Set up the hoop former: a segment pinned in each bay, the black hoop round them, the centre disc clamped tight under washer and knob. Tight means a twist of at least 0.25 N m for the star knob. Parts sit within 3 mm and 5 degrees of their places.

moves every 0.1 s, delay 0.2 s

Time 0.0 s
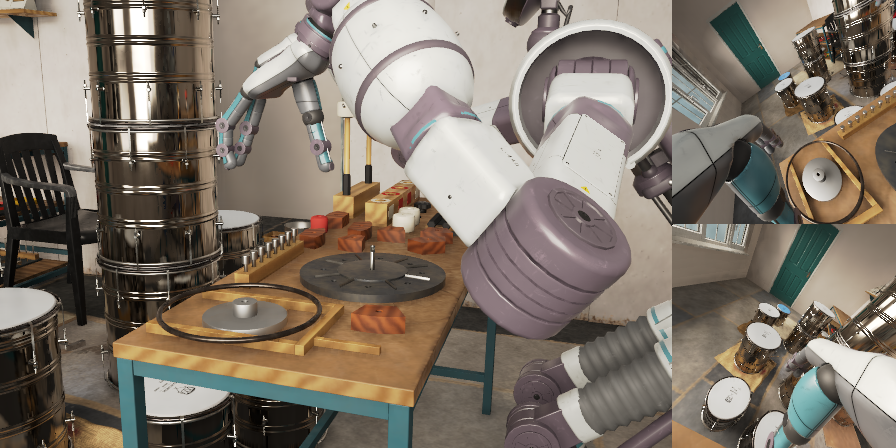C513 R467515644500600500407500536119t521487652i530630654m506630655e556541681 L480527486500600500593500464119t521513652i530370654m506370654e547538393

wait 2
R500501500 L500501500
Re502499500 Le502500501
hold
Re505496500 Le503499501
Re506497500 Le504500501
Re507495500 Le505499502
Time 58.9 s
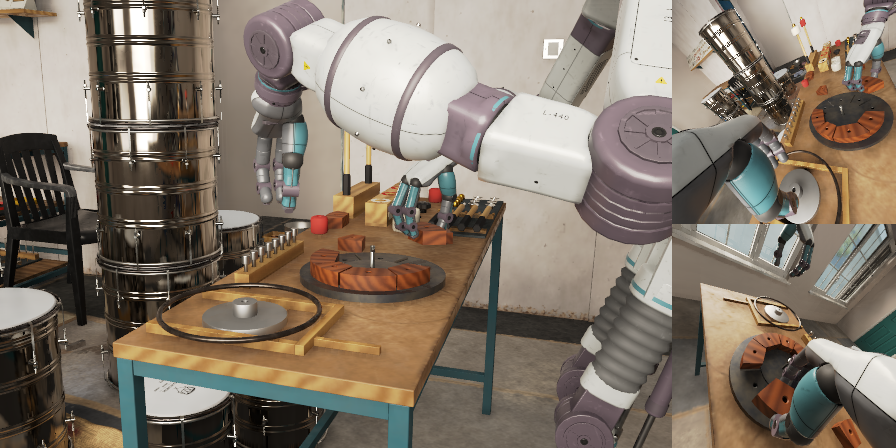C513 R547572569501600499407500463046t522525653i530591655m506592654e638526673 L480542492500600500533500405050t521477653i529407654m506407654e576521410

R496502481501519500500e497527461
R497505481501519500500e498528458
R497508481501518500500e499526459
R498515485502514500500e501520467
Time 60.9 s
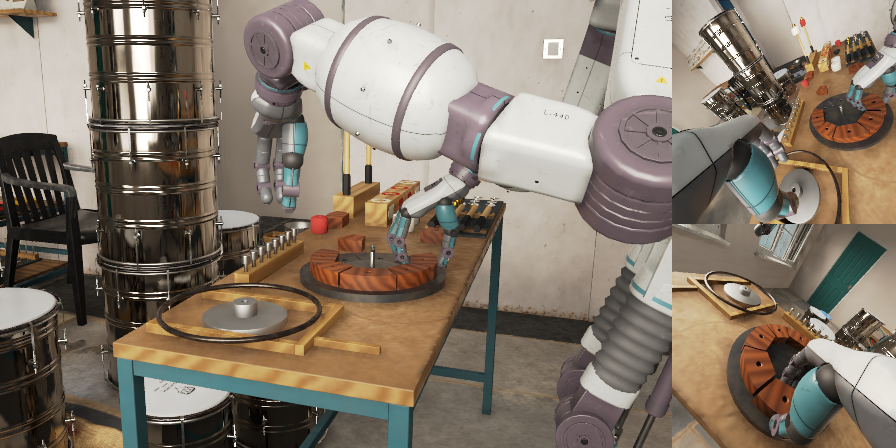C513 R544584555500600500401500512046t522525653i530591655m506592654e640547643 L480542492500600500533500405050t521477653i529407654m506407654e576521410

R497500500
hold
R499500500
hold
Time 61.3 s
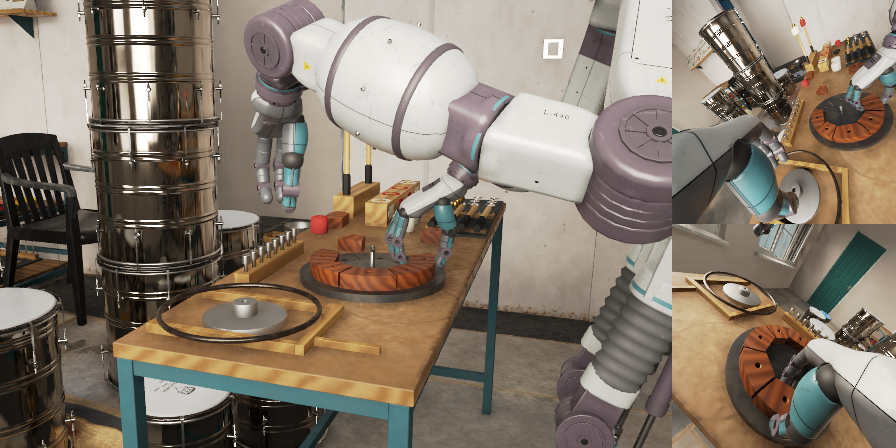C513 R543584555500600500401500512046t522525653i530591655m506592654e640547643 L480542492500600500533500405050t521477653i529407654m506407654e576521410

hold
Rt501516498i499489498m500495499
Rt500505499i500496499m500498499
Rt500499500i500501500m500501500
hold
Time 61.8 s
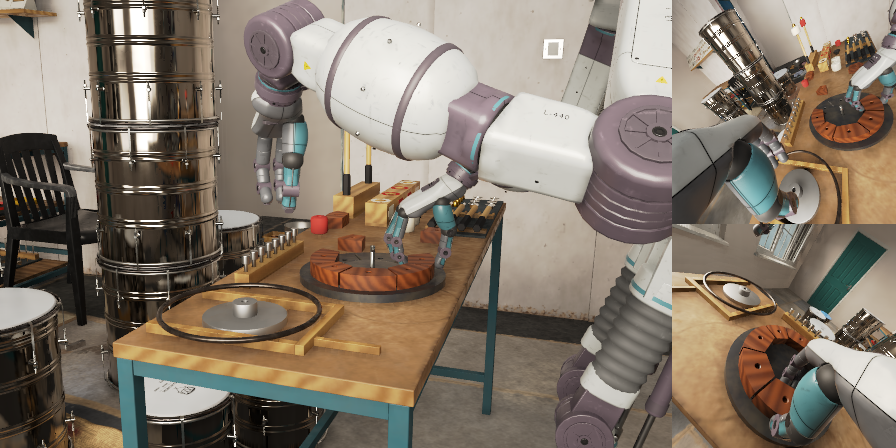C513 R543584555500600500401500512047t521524653i530591655m506592654e639547643 L480542492500600500533500405050t521477653i529407654m506407654e576521410

Ri500501500m500501500
Rt500500499i500501500m500501500
Rt500498500i500503500m500503500
Rt500493500i500508500m500507500
Rt500490500i500509500m500508500
Rt500493500i500506500
hold
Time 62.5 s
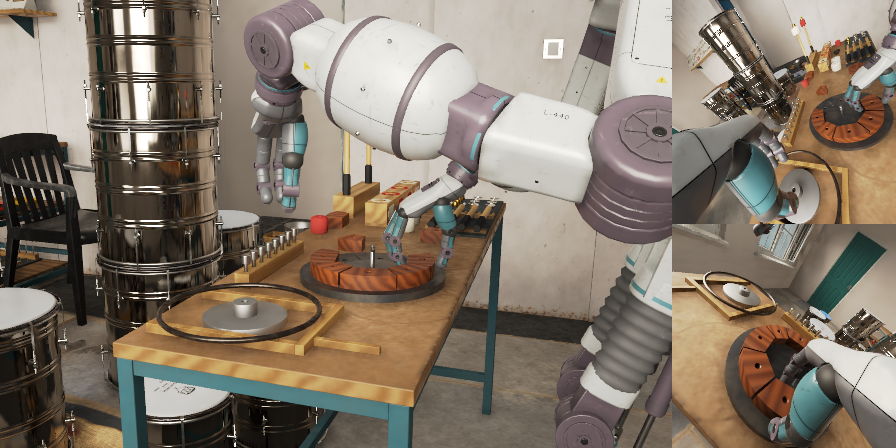C513 R543584555500600500401500512059t521519653i530598655m506598654e639547643 L480542492500600500533500405050t521477653i529407654m506407654e576521410

hold
hold
R500494500
R500487501
R499479502
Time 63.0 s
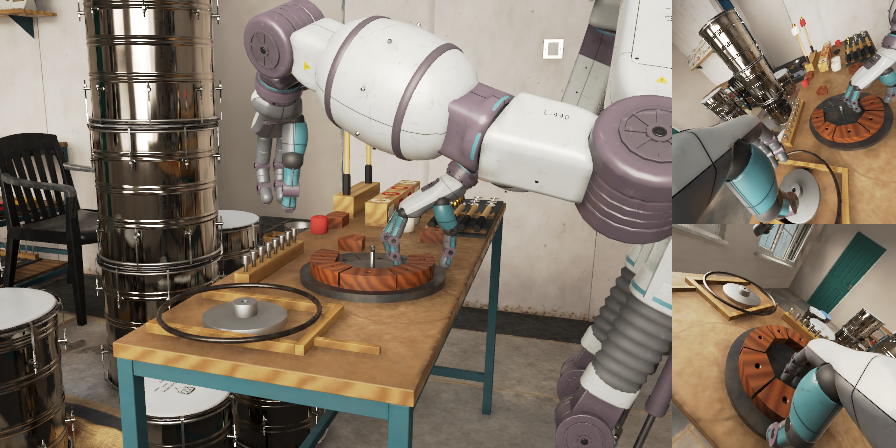C513 R543584555500600500401500512069t521513653i530602655m506602654e639547643 L480542492500600500533500405050t521477653i529407654m506407654e576521410

R498474506e491497505
R494474518500501500500e491492513
R490479531500502500500e495488522
R488485538500502500500
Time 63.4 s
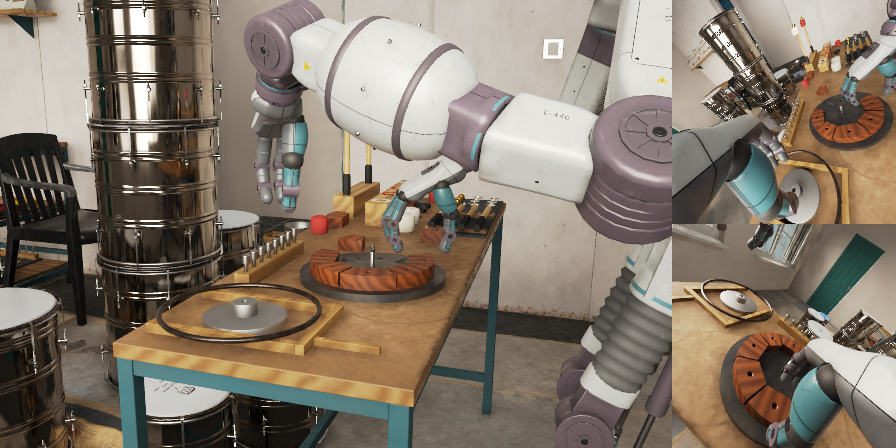C513 R543575557500600500401500512069t521513653i530602655m506602654e637546644 L481542492500600500533500405050t521477653i529407654m506407654e576521410

R488489539500502500500
R487494540
R486499541500502500500
R486501541e506482526
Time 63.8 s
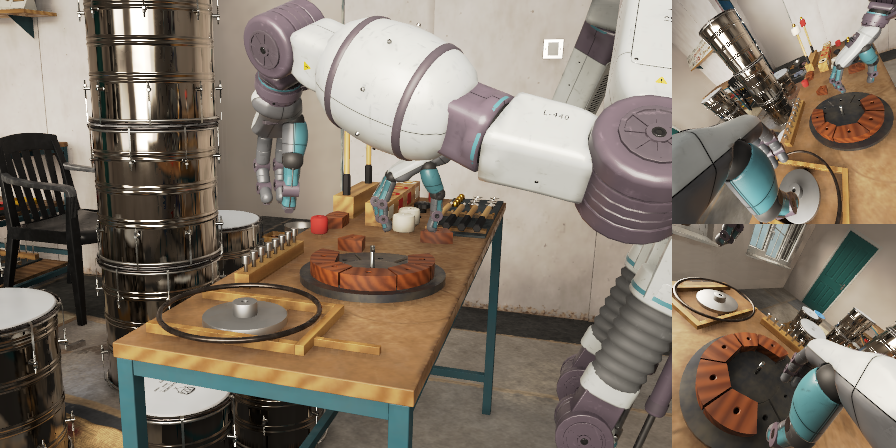C513 R538569572500600500401500515069t521513653i530602655m506602654e637541653 L480542492500600500533500405050t521477653i529407654m506407654e576521410

R487500541500502500500e505481526
R486499541500502500500
R486500541500502500500
R486499541500502500500
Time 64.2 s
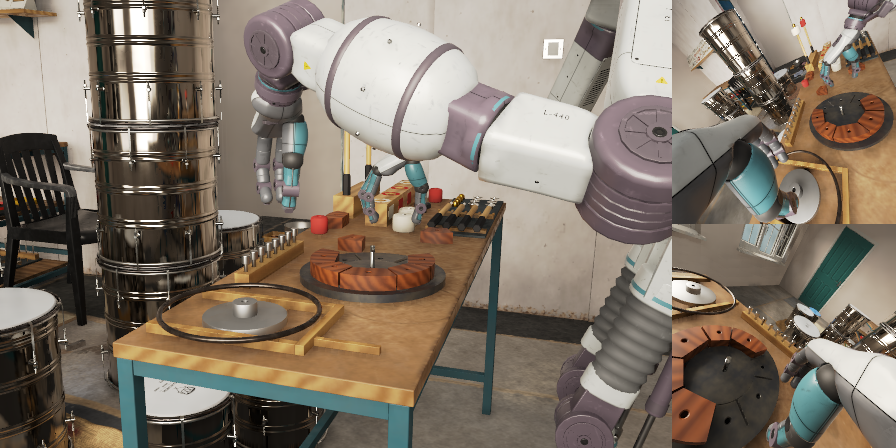C513 R532569589500600500402500517069t521513653i530602655m506602654e640534664 L480542492500600500533500405050t521477653i529407654m506407654e576521410

R487499540500502500500
R487500540e506482519
R487500541500502501500e506481519
R487500541500502501500
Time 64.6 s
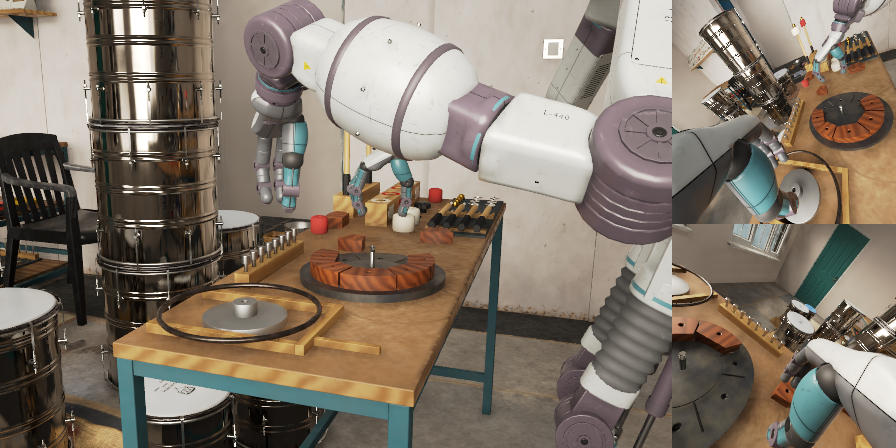C513 R527569606501600500402501520069t521513653i530602655m506602654e642527672 L480542492500600500533500405050t521477653i529407654m506407654e576521410

R488501541500502500500
R488500541500502500500
R488500540
R487500540501502500500
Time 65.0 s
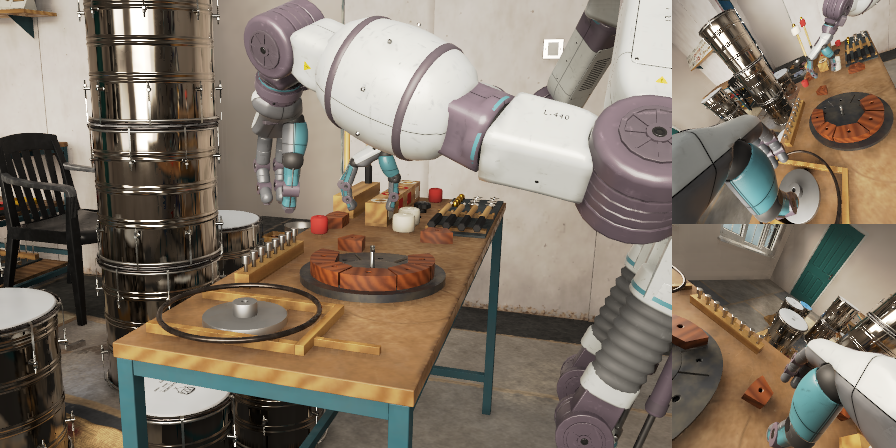C513 R521569623501600500403501522069t521513653i530602655m506602654e644520679 L480542492500600500533500405050t521477653i529407654m506407654e576521410

R486500541
R486499541500502501500e500485512
R487500541500502501500
R487500541500502501500
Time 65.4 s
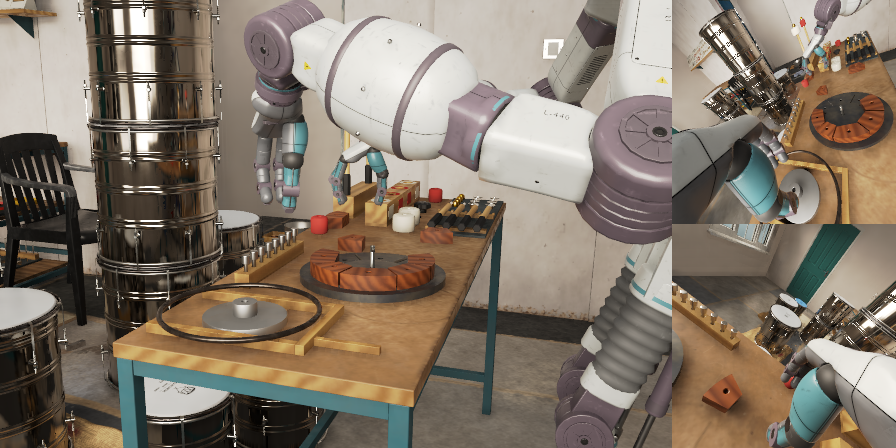C513 R516569640501600500403501525069t521513653i530602655m506602654e645515684 L480542492500600500533500405050t521477653i529407654m506407654e576521410

R487500540500502500500
R487501540500502500500
R486503540500502500500
R486508539500502501500
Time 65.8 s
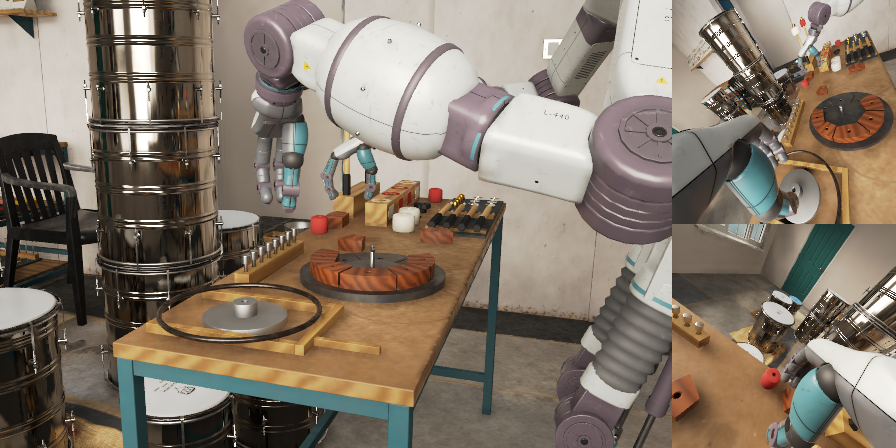C513 R511569656500600500404501527069t521513653i530602655m506602654e645510688 L481542492500600500533500405050t521477653i529407654m506407654e576521410

R487514537
R488521533501502500500
R490526527
R495530516e496506495
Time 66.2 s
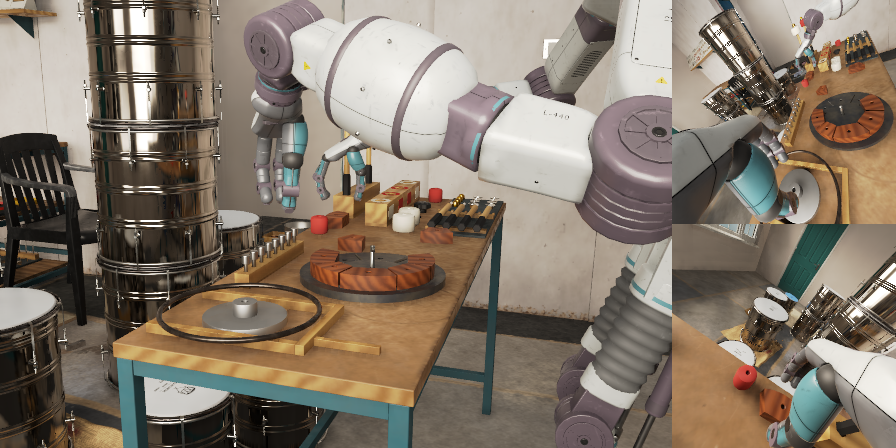C513 R505573672500600499404500529069t521513653i530602655m506602654e643508689 L480542492500600500533500405050t521477653i529407654m506407654e576521410

R499530506500500501500
R500525499
R501518498
R500508499
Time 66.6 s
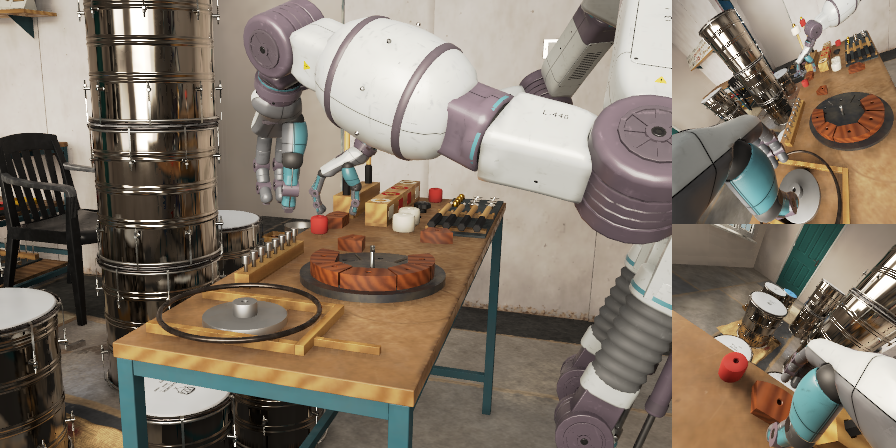C513 R503585678501600499405501530069t521513653i530602655m506602654e640510687 L480542492500600500533500405050t521477653i529407654m506407654e576521410

R500503500
hold
Rt500503500i500498500m500499500
Rt500507500i500495500m500495500
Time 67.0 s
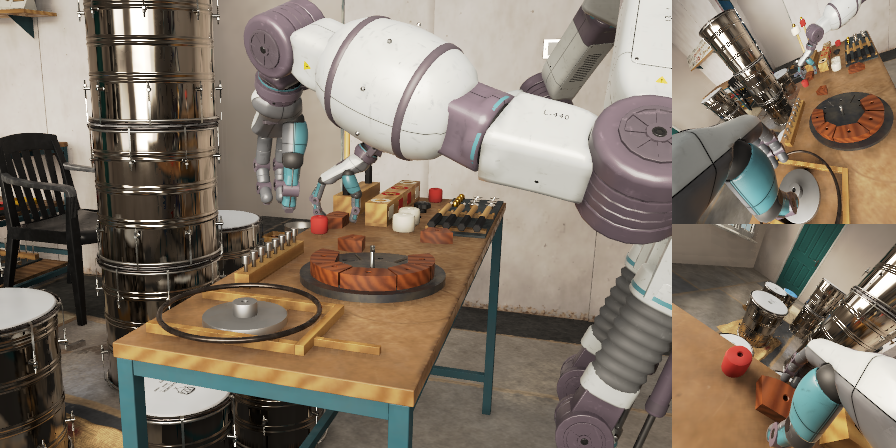C513 R503589678500600500405500530069t521513653i530602655m506602654e640512686 L480542492500600500533500405050t521477653i529407654m506407654e576521410

Rt500510500i500491500m500492500
Rt500511500i500490500m500489500
Rt500500501i500499500m499500500
Rt500504500i500497500m500499500
Rt501513498i500492498m500498499
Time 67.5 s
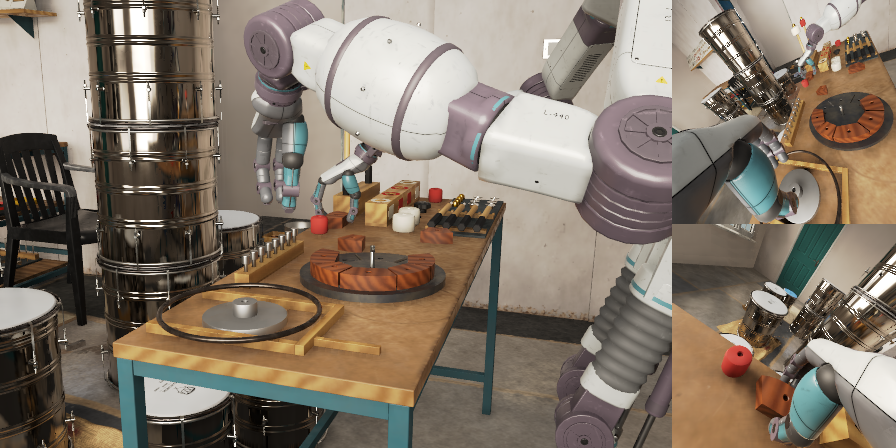C513 R503589678500600500405500530051t521522653i530594655m506595654e640512686 L480542492500600500533500405050t521477653i529407654m506407654e576521410

Rt502524495i500484497m501491498
hold
Rt502522496i499484497m500492499
Ri499483497
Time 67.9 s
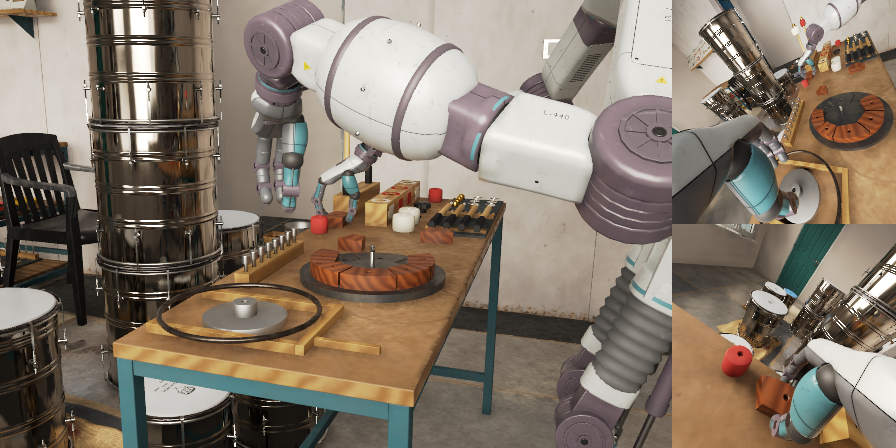C513 R503589678500600500405500530046t521526653i530592654m506593654e640512686 L480542492500600500533500405050t521477653i529407654m506407654e576521410

Ri499484497
Rt502522495
R500499500
R500494500
R500488500
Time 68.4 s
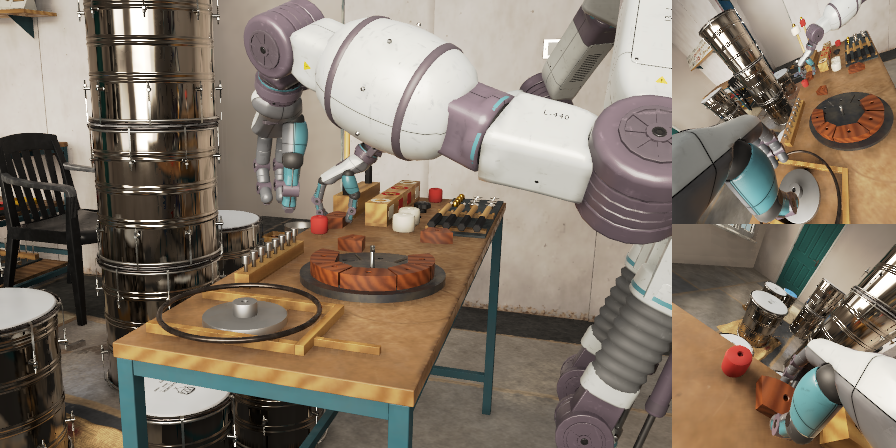C513 R503589678500600500405500530046t521526653i530591654m506592654e640512686 L480542492500600500533500405050t521477653i529407654m506407654e576521410

R500479500
R500472498500501500500
R502469491500505500500
R504473481500509500500
